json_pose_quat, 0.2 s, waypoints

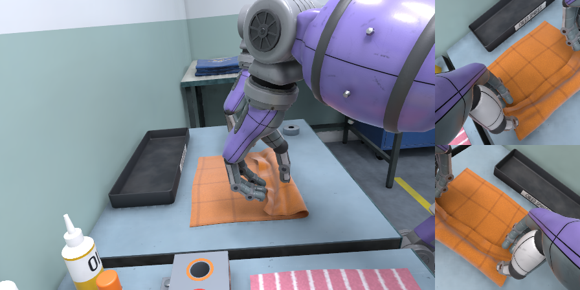R 506 -56 860, -41 7 -91, 91 13 -40, 23, tips 15 27 124, 21 66 125, 4 66 125, -13 66 122. L 508 121 859, -42 -6 -91, -90 16 41, 24, tips 15 -28 125, 21 -66 125, 4 -66 125, -13 -66 122. Base. Camera 564 499 1096, 5 -91 -41, -100 -2 -9
{"right": {"position": [0.506, -0.056, 0.860], "rotation": [0.178, -0.652, -0.729, 0.113], "gripper": 0.023, "thumb": [0.015, 0.027, 0.124], "index": [0.021, 0.066, 0.125], "middle": [0.004, 0.066, 0.125], "ring": [-0.013, 0.066, 0.122]}, "left": {"position": [0.508, 0.121, 0.859], "rotation": [0.181, 0.637, -0.740, -0.118], "gripper": 0.024, "thumb": [0.015, -0.028, 0.125], "index": [0.021, -0.066, 0.125], "middle": [0.004, -0.066, 0.125], "ring": [-0.013, -0.066, 0.122]}, "base": [0.000, 0.000, 0.000]}

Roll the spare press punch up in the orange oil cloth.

{"right": {"position": [0.496, -0.048, 0.861], "rotation": [0.154, -0.660, -0.730, 0.091], "thumb": [0.015, 0.028, 0.124], "ring": [-0.012, 0.065, 0.122]}, "left": {"position": [0.512, 0.130, 0.865], "rotation": [0.158, 0.605, -0.773, -0.110], "index": [0.021, -0.067, 0.125], "middle": [0.004, -0.067, 0.125]}}
